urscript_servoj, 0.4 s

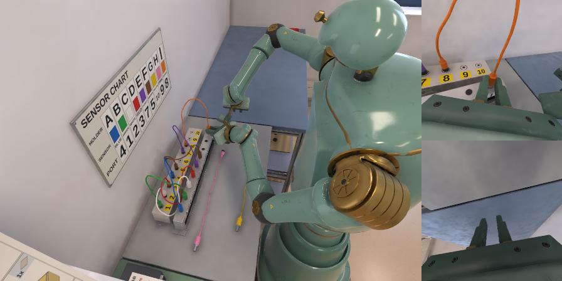R joints 94 54 -119 115 98 -114 16, 402 -376 80, 0 -55 -83, 100 0 0, 21. L joints 37 -10 -68 79 -9 -60 71, 494 -205 90, 78 -46 -42, -50 -86 1, 14. Torso joints 321. Base. Camera 269 549 836, 20 -67 -72, -97 -24 -5
servoj([1.6435, 0.9372, -2.0754, 1.9984, 1.7085, -1.9943, 0.2854]) # right
rq_move(205) # right
servoj([0.6388, -0.1807, -1.1942, 1.3709, -0.1574, -1.0454, 1.2400]) # left
rq_move(222) # left
set_torso([0.321])
set_base([0.000, 0.000, 0.0000])

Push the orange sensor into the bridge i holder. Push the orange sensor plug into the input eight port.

servoj([1.6424, 0.9373, -2.0738, 1.9937, 1.7078, -1.9917, 0.2794]) # right
servoj([0.6381, -0.1878, -1.2004, 1.3257, -0.1888, -1.0102, 1.2571]) # left
rq_move(255) # left
